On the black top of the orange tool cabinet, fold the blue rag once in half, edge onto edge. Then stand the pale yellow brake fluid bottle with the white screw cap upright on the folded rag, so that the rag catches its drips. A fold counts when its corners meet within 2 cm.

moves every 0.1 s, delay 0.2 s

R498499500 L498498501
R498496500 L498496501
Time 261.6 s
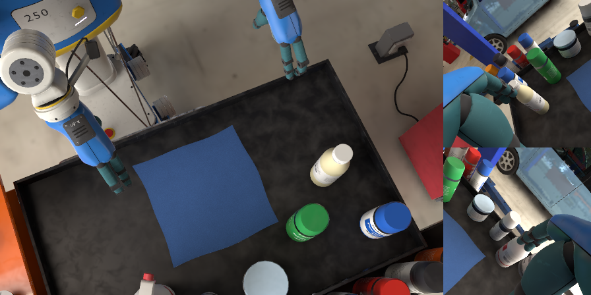C574 R455695299500600500553500415096t515488623i521606624m504606625e365668290 L528695350500600500447500585096t515512623i521394624m504394625e535696434

R498491500e500493500 L498491500e500493499
R498483501e501485500 L498483500e500485499
R498475501e501478500 L498475500e500478498
R498471501e501476500 L498470501e500476497
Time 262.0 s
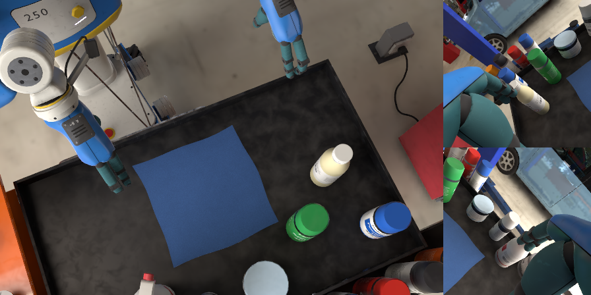C574 R455693299499600500553500415096t515488623i521606624m504606625e365667290 L528693350500600500447500585096t515512623i521394624m504394625e535696434

R498471501e501476500 L498471501e500476497
R499475501e501477500 L498474501e500477498
R499477500e500478500 L499477500e500478499
R499478500e500479500 L499478500e500479499
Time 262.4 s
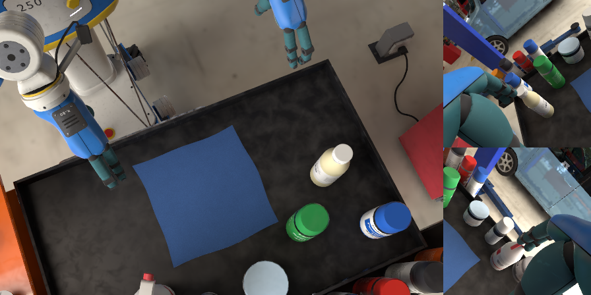C574 R454683299500600500553500415096t515488623i521606624m504606625e365657290 L528683350500600500447500585096t515512623i521394624m504394625e535686433

R498479500e500480499 L498479500e500480499
R498477501e500479499 L498476501e500478499
R498476501e500478499 L498476501e500478500
R498479501e500479499 L498479501e500479501
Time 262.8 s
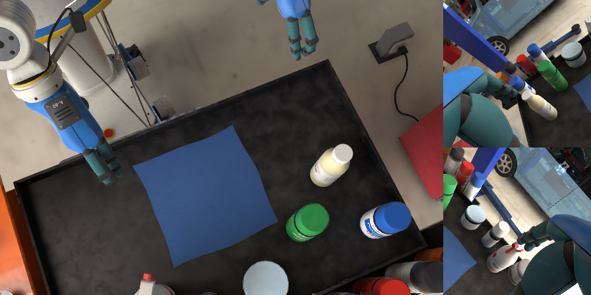C574 R455674299499600500553500415096t515488623i521606624m504606625e365649291 L528675350500600500447500585096t515512623i521394624m504394625e535678433

R498485501e500483499 L498485500e500484502
hold
hold
hold
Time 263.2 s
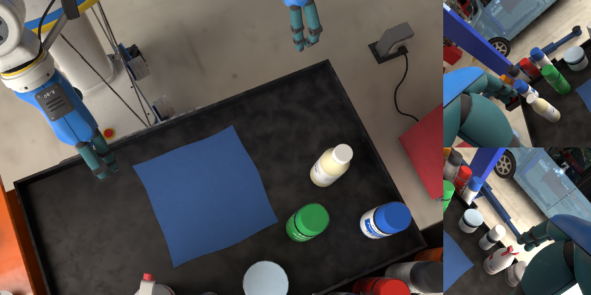C574 R455667299500600500553500415096t515488623i521606624m504606625e365640290 L528668350500600500447500585096t515512623i521394624m504394625e535669434

hold
R498498500 L498498501
hold
B500505497
B499517491
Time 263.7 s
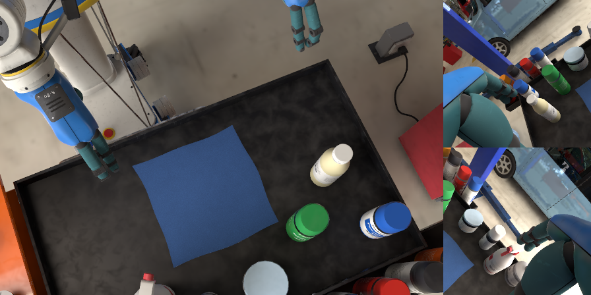C574 R455668299499600500553500415096t515488623i521606624m504606625e365640290 L528668350500600500447500585096t515512623i521394624m504394625e535669434

B498533482
B498546475
B498554471
B498558469
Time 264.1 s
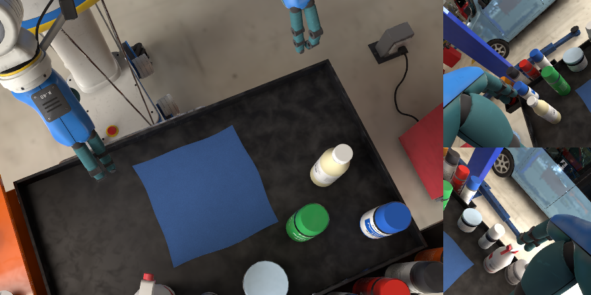C574 R454668299501600501551500414096t515488623i521606624m504606625e368640295 L529667348501600501449500586096t515512623i521394624m504394625e542669435

B498556470
B498549474
B498537480
B499523487
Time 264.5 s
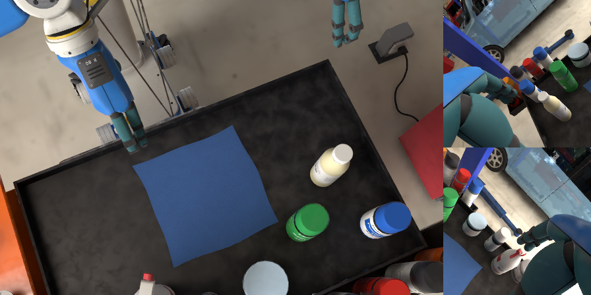C574 R468667311499600500543500410096t515488623i521606624m504606625e378640311 L547668353499600500457500590096t515512623i521394624m504394625e563669436

hold
hold
hold
hold
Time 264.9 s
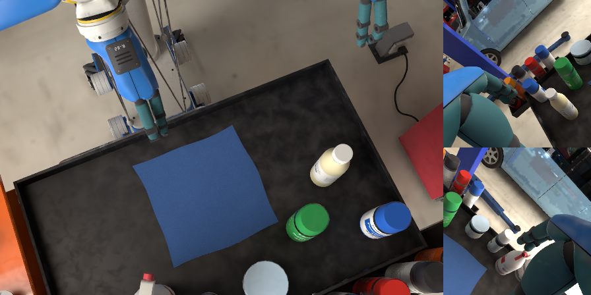C574 R474667314499600500539500408096t515488623i521606624m504606625e381640319 L555668353499600500461500592096t515512623i521394624m504394625e573669433

hold
hold
hold
hold
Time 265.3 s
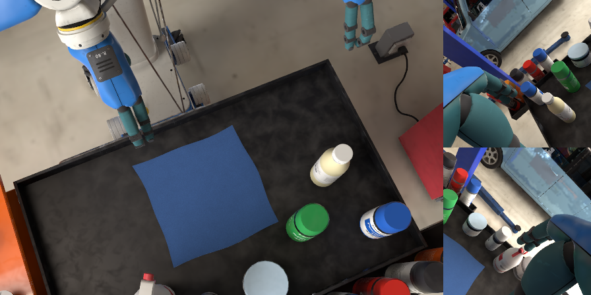C574 R470667312500600500539500408096t515488623i521606624m504606625e381640318 L550667351500600500461500592096t515512623i521394624m504394625e573669434

hold
hold
hold
hold
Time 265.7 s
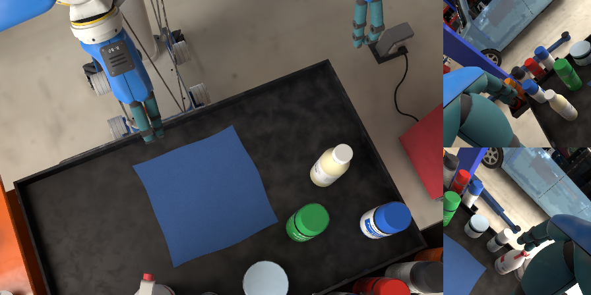C574 R473667313499600500539500408096t515488623i521606624m504606625e382640319 L553668352499600500461500592096t515512623i521394624m504394625e573669434

Li499500500m500510500
Li497500500m500534493
Li495500500m501555471
Li495500500m502549457
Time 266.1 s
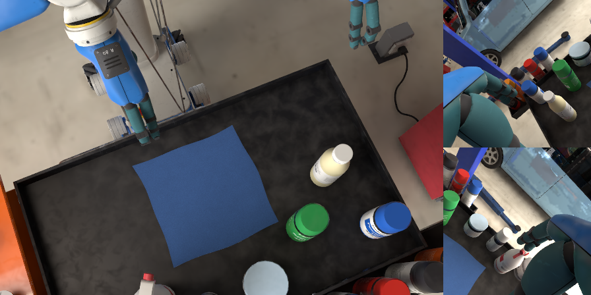C574 R471667313500600500539500408096t515488623i521606624m504606625e382640318 L552668352500600500461500592096t515512623i521394624m504396625e573669434

Lm502527461
hold
Lm500502492
Lm500501495
